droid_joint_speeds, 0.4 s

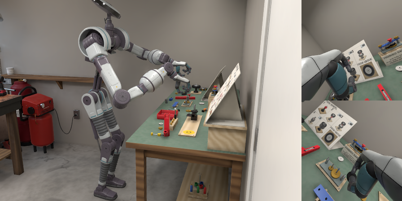R joints 45 18 -44 111 14 -81 32, 665 55 958, 13 4 -99, 93 34 13, 0, tips 24 43 134, 27 71 136, 9 56 78. L joints 33 72 -37 132 6 -69 78, 620 372 1054, 44 12 -89, -86 -24 -45, 7, tips 24 -39 134, 27 -77 135, 9 -54 93. Torso joints 544. Base. Camera 1062 -2058 1455, -30 92 -25, 95 30 0

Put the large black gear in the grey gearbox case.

[0.13, -0.23, -0.10, -0.35, 0.09, -0.04, -0.12, 1.00, 0.000, 0.000, 0.000, 0.000, 0.000, 0.000, 0.000, 0.000, 0.000, 0.01, -0.01, 0.00, 0.01, 0.00, -0.01, -0.01, 0.95, 0.000, 0.000, 0.000, 0.000, 0.000, 0.000, 0.000, 0.000, 0.000, 0.000, 0.000, 0.000, 0.000]
